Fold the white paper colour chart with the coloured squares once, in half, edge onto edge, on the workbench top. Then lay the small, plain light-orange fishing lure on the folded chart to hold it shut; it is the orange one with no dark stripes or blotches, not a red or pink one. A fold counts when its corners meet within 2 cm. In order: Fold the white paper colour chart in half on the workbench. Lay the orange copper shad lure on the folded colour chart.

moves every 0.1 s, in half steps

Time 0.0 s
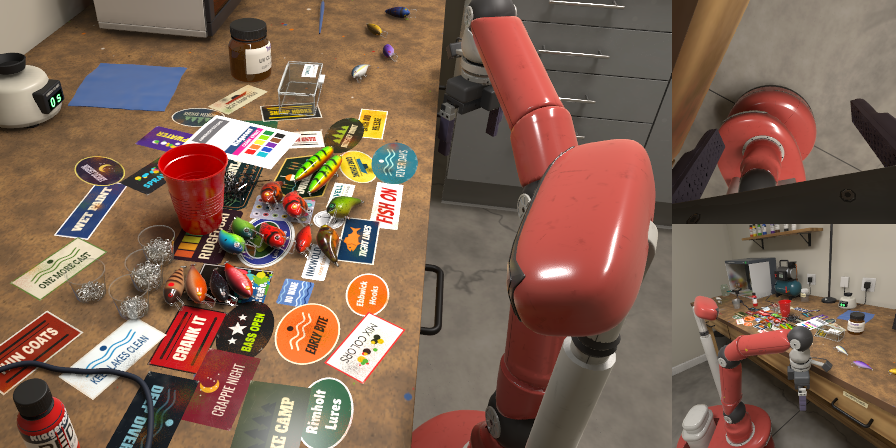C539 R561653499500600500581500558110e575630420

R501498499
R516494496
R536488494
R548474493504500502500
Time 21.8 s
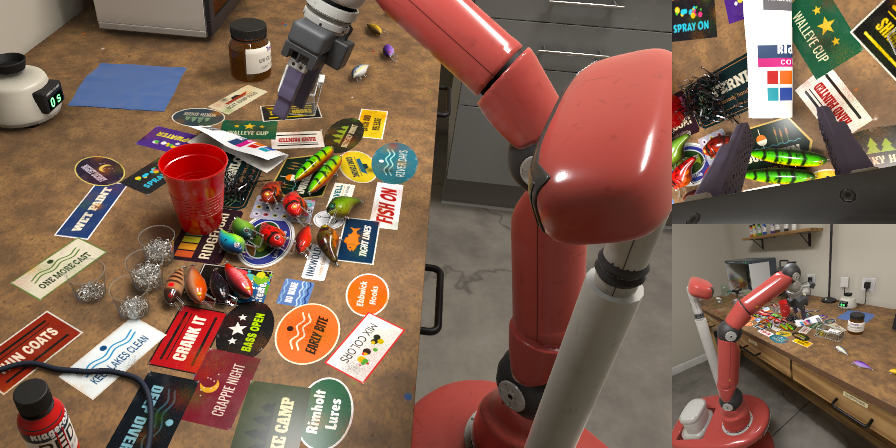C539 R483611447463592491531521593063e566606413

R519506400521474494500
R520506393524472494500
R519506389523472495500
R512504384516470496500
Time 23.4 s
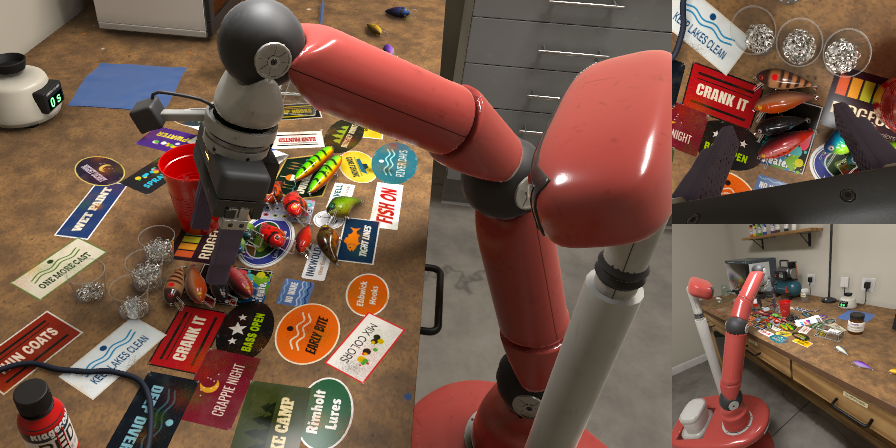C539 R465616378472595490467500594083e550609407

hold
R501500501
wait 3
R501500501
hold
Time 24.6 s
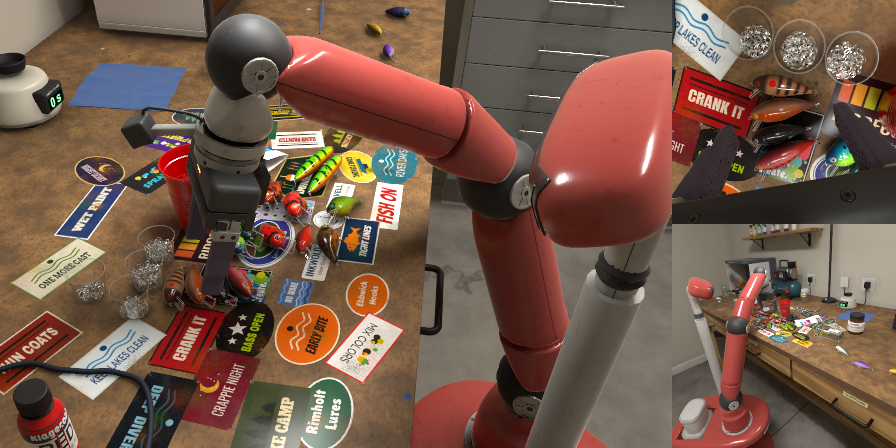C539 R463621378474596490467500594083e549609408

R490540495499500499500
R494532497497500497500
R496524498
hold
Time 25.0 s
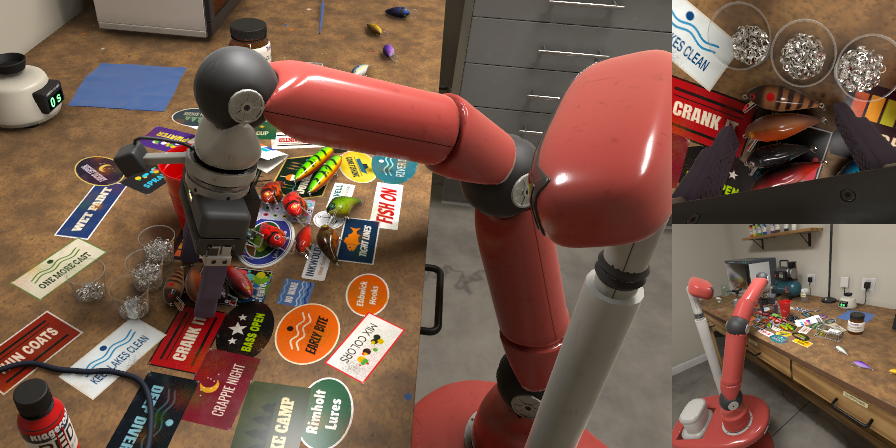C539 R461627377475596489467502594083e550609408

R503502500
hold
hold
R503500500499500501496
hold
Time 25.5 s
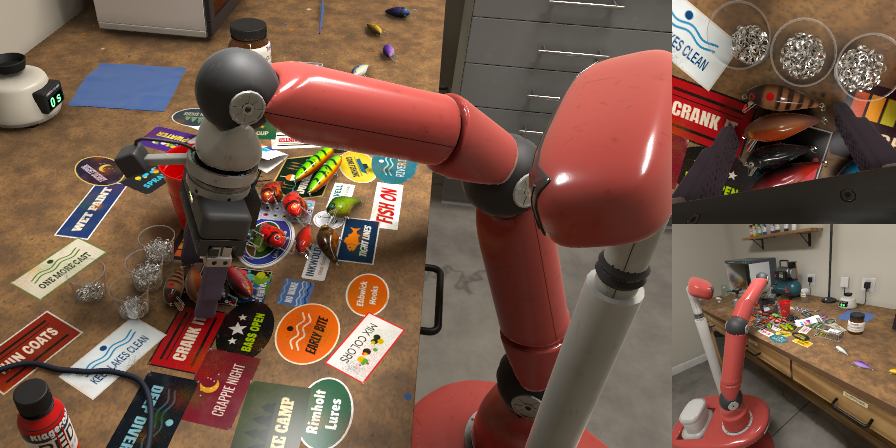C539 R461627377475596489467502594079e551609408

R501500499499500499496
hold
R503500497500500500496
hold
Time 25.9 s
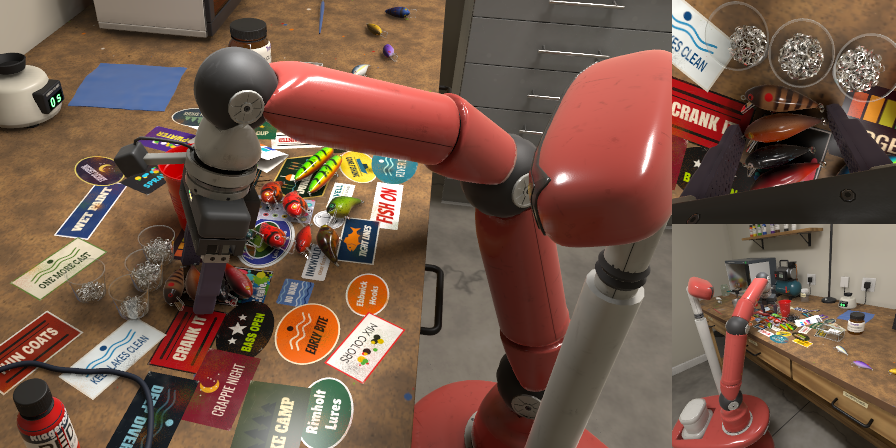C539 R461627377475596490467502594072e550609408

R504500499497500500496
hold
R501500501500500500496
hold
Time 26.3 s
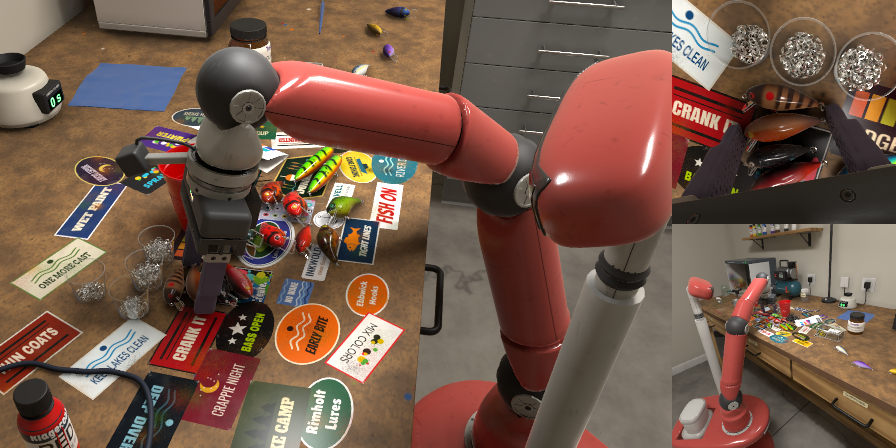C539 R461627377475596489467502594071e550609408

hold
hold
R501488499499500501500
R501476499498498504500
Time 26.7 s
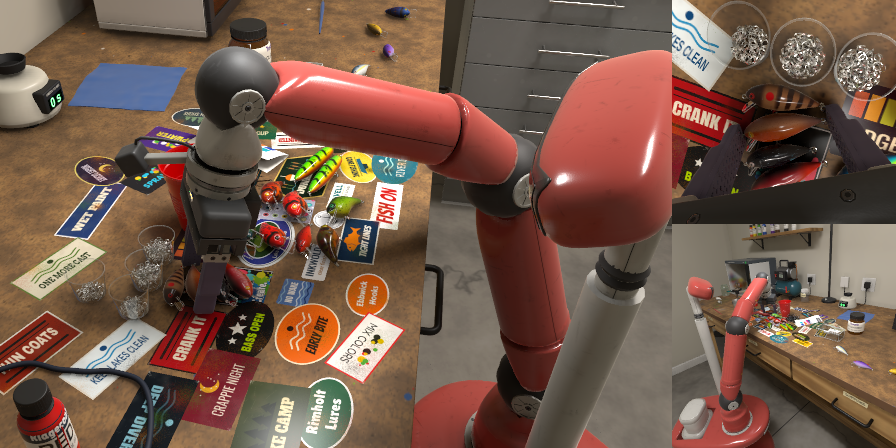C539 R461626377475596489467502594071e550609408

R503464500500498506500
R503458503500500508500
R501460501500500508500
R503464500500500506500
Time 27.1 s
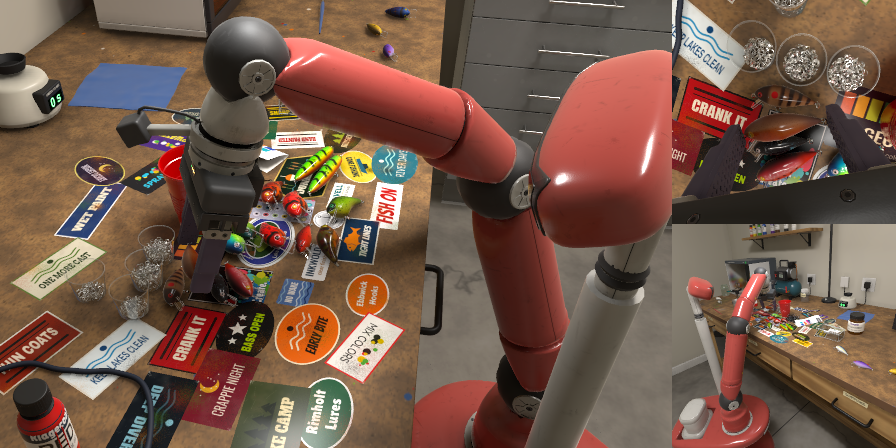C539 R461618377470595488466501594071e549609408

R501478499500500503500
hold
hold
hold
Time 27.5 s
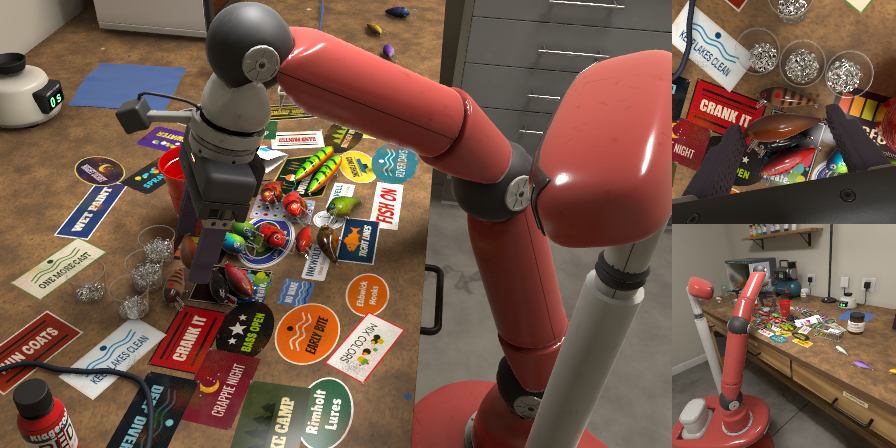C539 R461616377469594488466501594071e547610407

R528496518501502501500
R554492537501504501500
R580488551504506502500
R590490561504508502500
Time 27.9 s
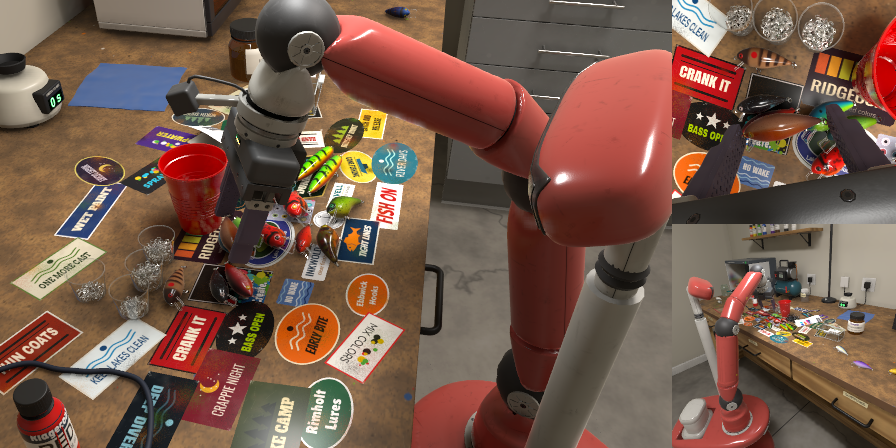C539 R470615384468594490469499595071e562606405

R584490578506510500500
R566492597504512499500
R540496613504514499500
R517500624504514499500
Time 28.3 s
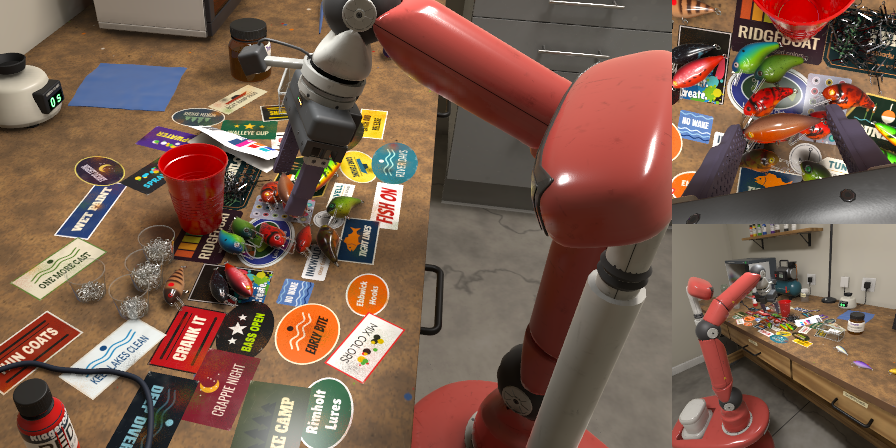C539 R485613406467594497479496598071e577605396

R489504623501514499500
R467508619500514500500
R450512613497512500500
R441512607497510500500
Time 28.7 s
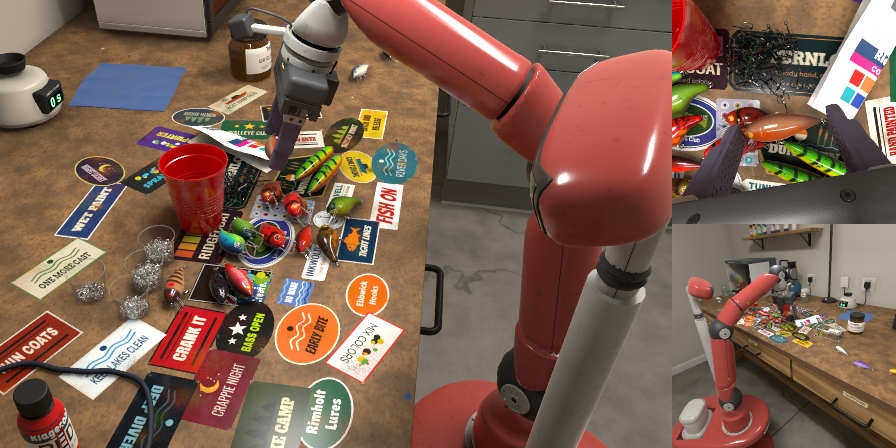C539 R479615429467594499487497599071e569605406

R442512599497510500500
R448512587497510500500
R461508570497508500500
R473504547499504501500
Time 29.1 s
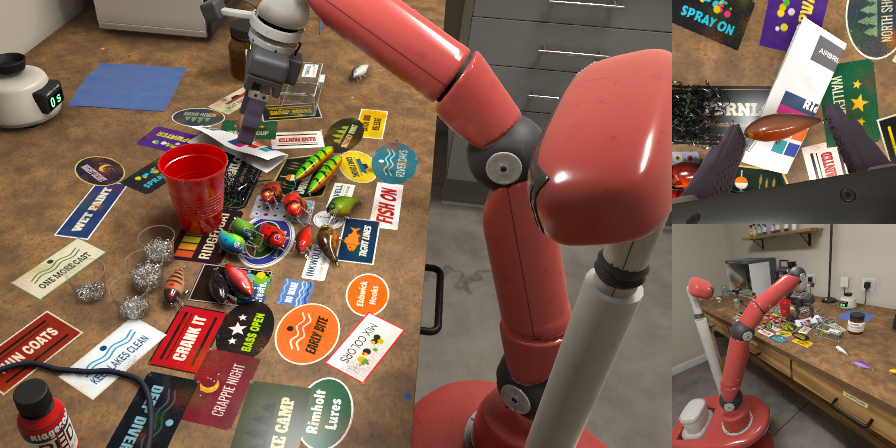C539 R467618449468595498494500600071e554610421

R488500522499502501500
R498500507
hold
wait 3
R503496497
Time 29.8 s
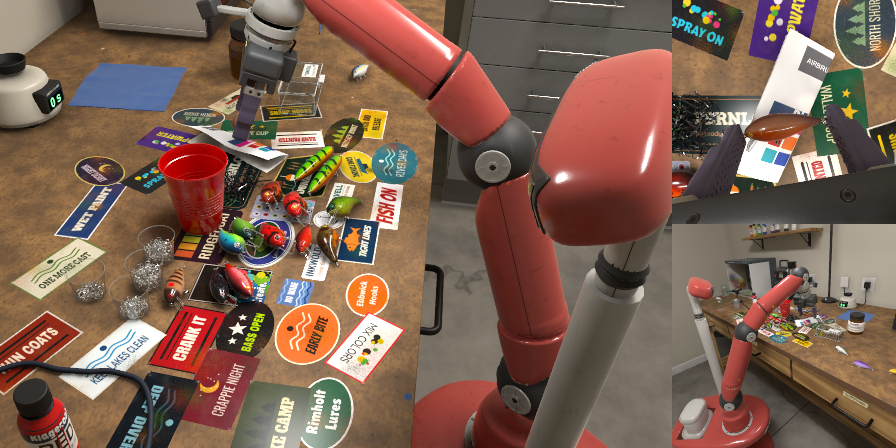C539 R466618451468595498494500600071e552611424

hold
hold
hold
R497512500501500499500
R493526498502500496500
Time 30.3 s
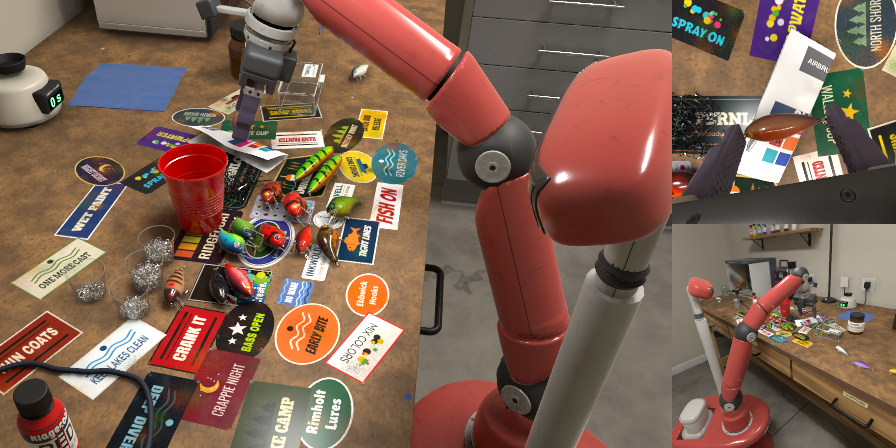C539 R465619451468595498494500600071e552611424

R492532497500500494500
R493530498500500494500
R499524499500500494500
R501518499500500494500
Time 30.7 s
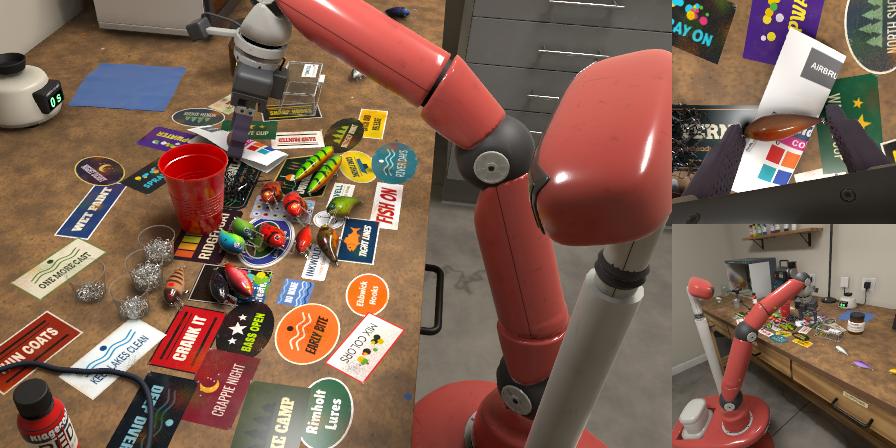C539 R463625451472596499494500600071e551611424

hold
R503502500500500500496
R503498500500500500500
R503498500500500500496
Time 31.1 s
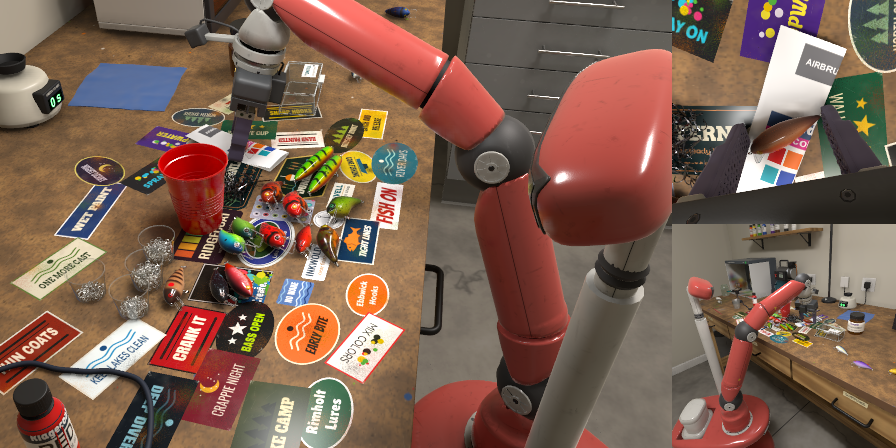C539 R464627451474597499494500600063e551611424

R503498500500500500496
R503498500
R503498500500500500496
hold
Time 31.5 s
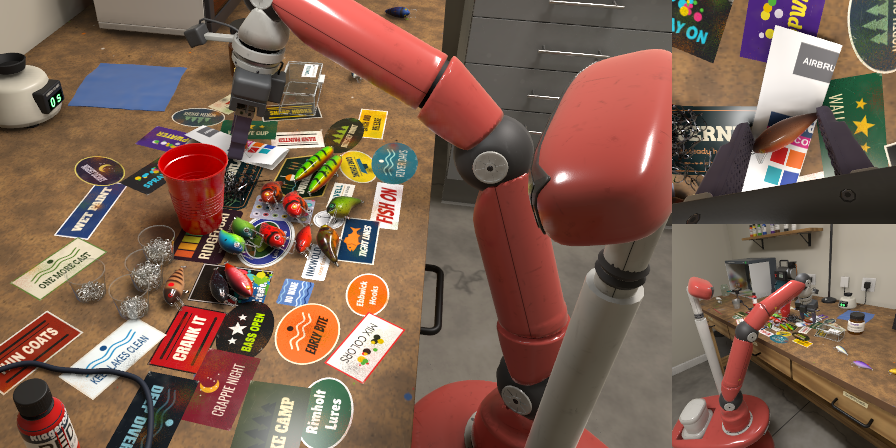C539 R463627451474597499494500600055e551611424

R503498500500500500496
hold
R501502499500500500496
hold
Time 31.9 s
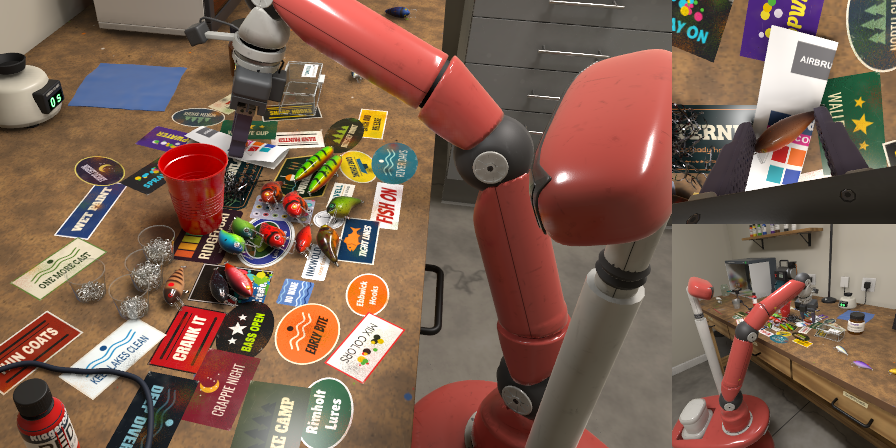C539 R464626451474597499495499600051e551611424

R503500500
hold
R501500499500500500496
hold
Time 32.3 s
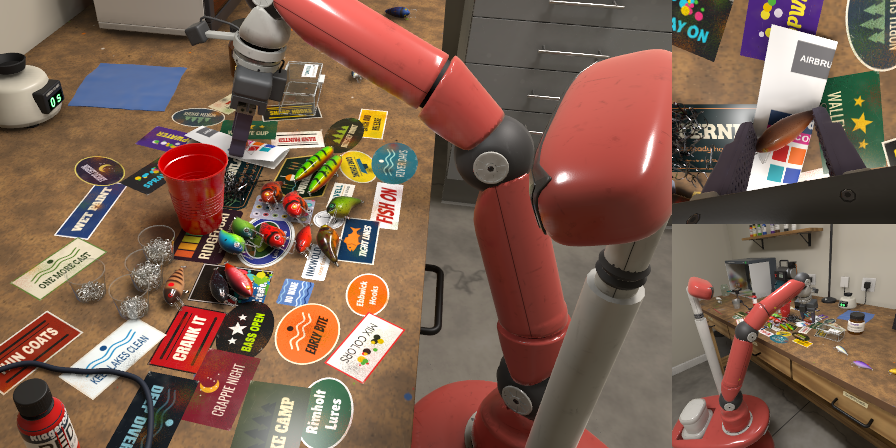C539 R464626451474597500495499600049e551611424

R500502500
R501502501497500500496
R503498500500500500500
hold
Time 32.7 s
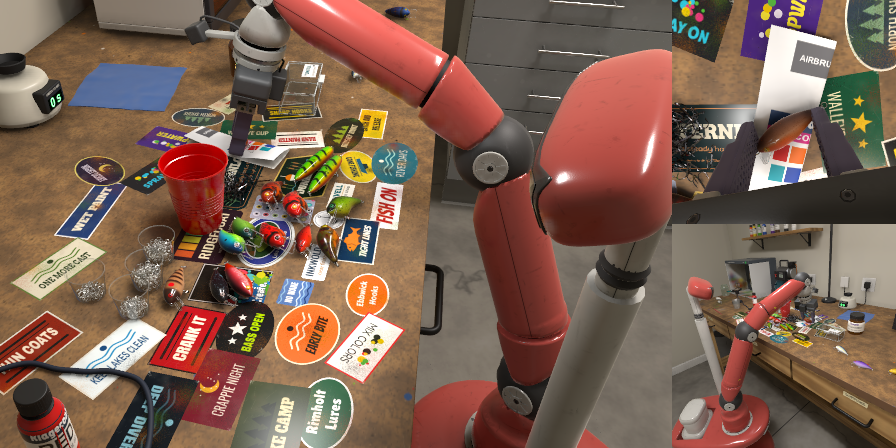C539 R464625451474597500495499600047e550611424

R501500499500500500496
hold
hold
R501502499500498500496
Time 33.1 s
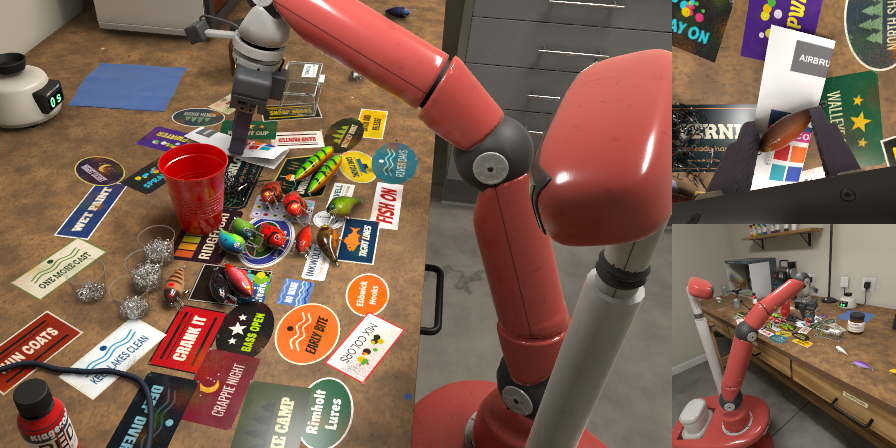C539 R464625451474597500495498600045e550611424

R501502499500498500539
hold
hold
R504498499499500501500
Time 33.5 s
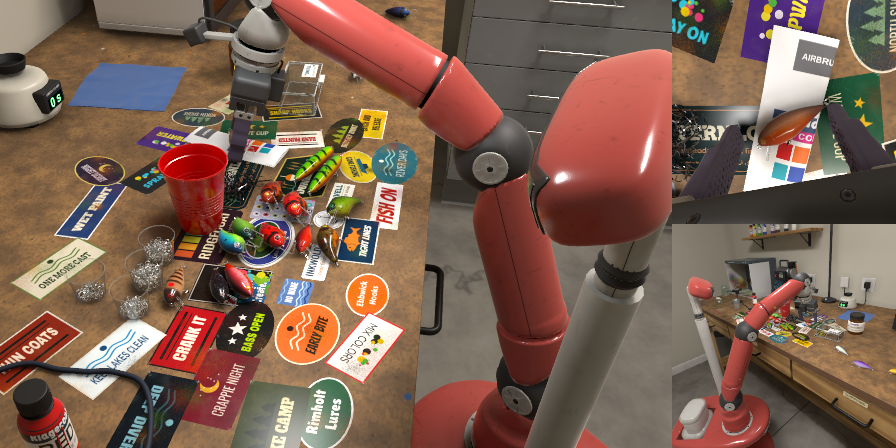C539 R464626451474597500494498600081e551611424

hold
R503498500
hold
hold
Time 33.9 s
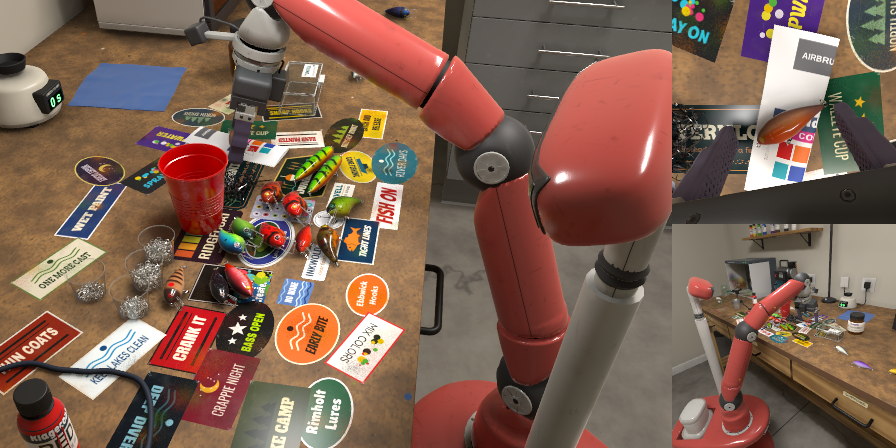C539 R464626451474596500494499600084e551611423

R503492500499500501500
R504480502497500506500
R513470502497500508500
R531460501498500507500
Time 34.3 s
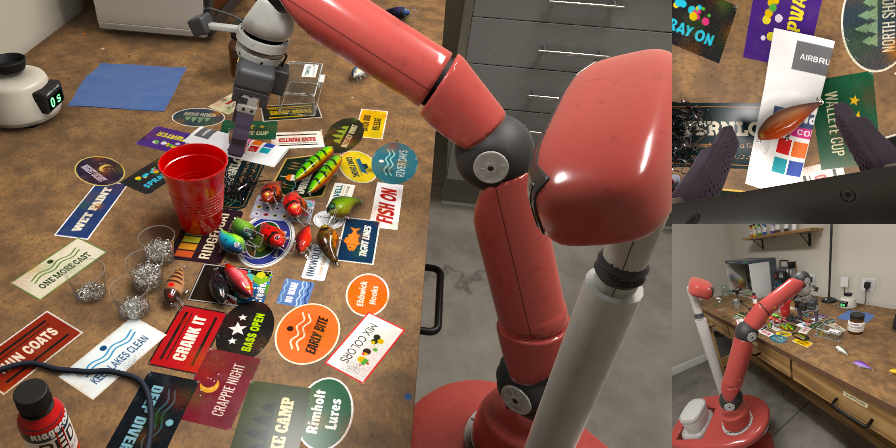C539 R464622451471596498494500600084e551611424

R551454502
R565456505501500499500
R569464504502500496500
R561472503500500494500
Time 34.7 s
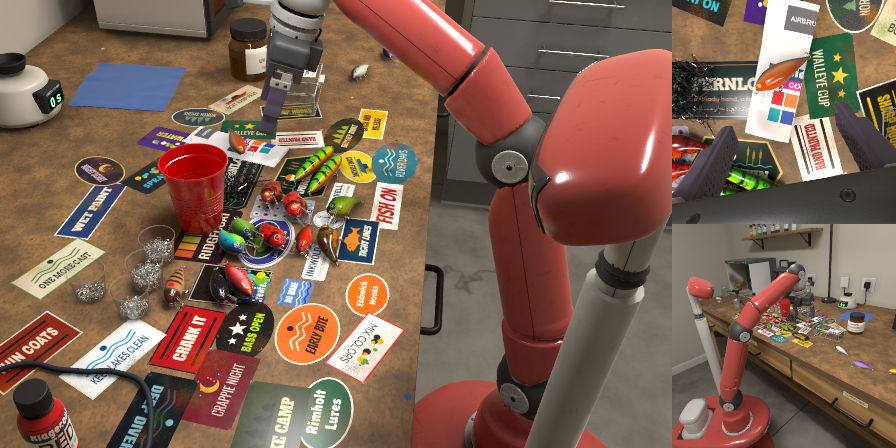C539 R477614451470596499494500600084e557609421

R542480501
R521490502
hold
hold
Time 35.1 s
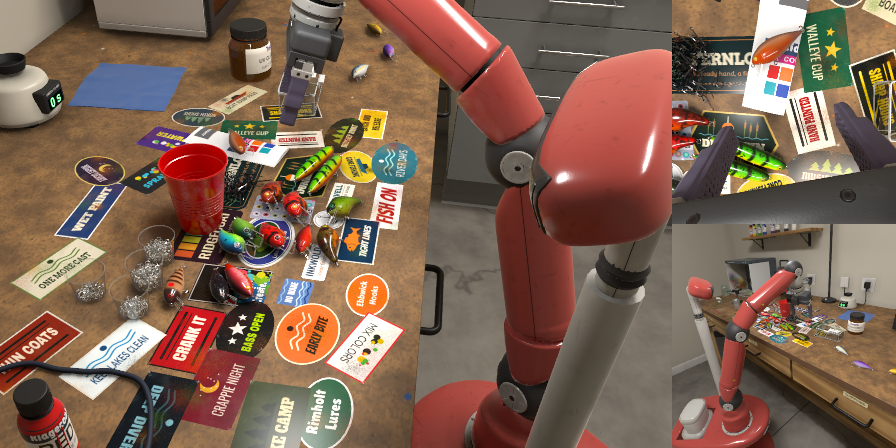C539 R482611452472596498494500600084e559608420

hold
hold
hold
hold
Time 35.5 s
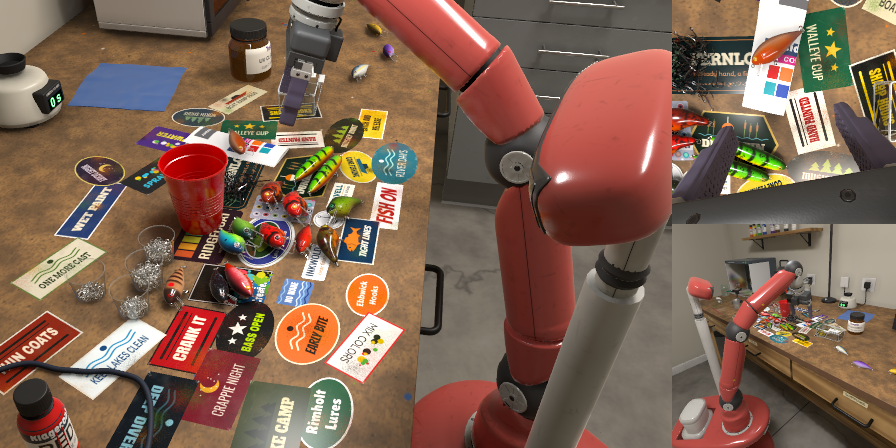C539 R482611452472596498494500600084e559608420

hold
hold
hold
hold
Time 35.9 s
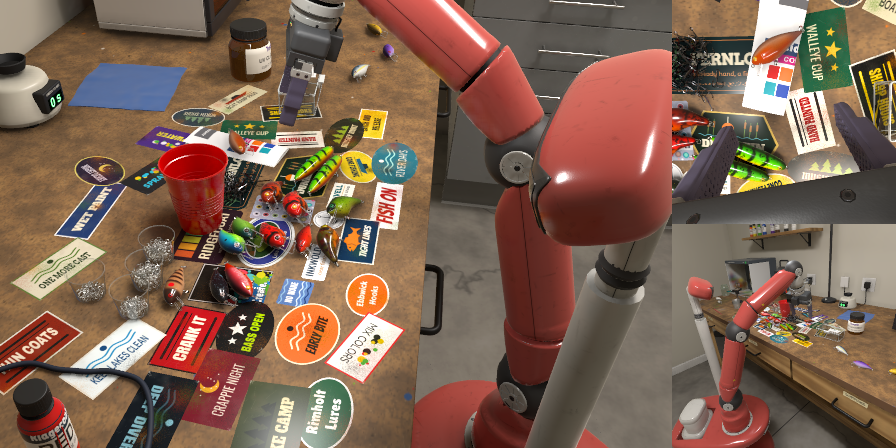C539 R482611452472596498494500600084e559608420

done
